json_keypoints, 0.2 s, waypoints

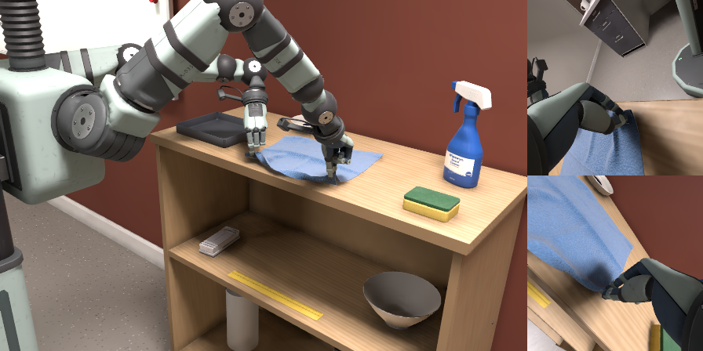R 519 -381 911, 2 1 -100, 100 8 2, 0, tips 12 32 106, 14 43 105, 5 37 54, -8 35 48. L 500 -157 908, 1 -2 -100, 70 71 0, 0, tips 14 -32 103, 14 -44 104, 6 -37 53, -8 -36 47. Camera -395 -964 1361, 70 60 -39, 65 -76 1
{"right": {"points": [516.8, -381.3, 1030.8, 508.8, -381.5, 910.7, 528.8, -379.9, 911.0], "thumb": [12.1, 31.9, 106.3], "index": [13.9, 43.2, 105.4], "middle": [5.5, 37.4, 54.4], "ring": [-8.3, 35.4, 48.3]}, "left": {"points": [498.3, -154.2, 1028.1, 506.9, -149.4, 908.1, 492.9, -163.7, 908.2], "thumb": [13.7, -32.4, 103.1], "index": [14.0, -44.2, 103.9], "middle": [5.8, -37.3, 52.5], "ring": [-8.3, -35.8, 47.0]}}

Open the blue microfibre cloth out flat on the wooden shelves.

{"right": {"points": [530.0, -379.7, 1051.6, 525.5, -379.4, 931.3, 545.9, -378.0, 932.3], "thumb": [13.5, 46.3, 102.1], "index": [15.8, 32.7, 101.2], "middle": [5.5, 36.9, 54.9], "ring": [-8.2, 35.2, 48.5]}, "left": {"points": [508.2, -145.9, 1048.8, 523.2, -147.7, 929.3, 510.0, -162.7, 929.6], "thumb": [13.6, -39.3, 100.8], "index": [15.0, -37.8, 101.3], "ring": [-8.3, -35.8, 47.6]}}
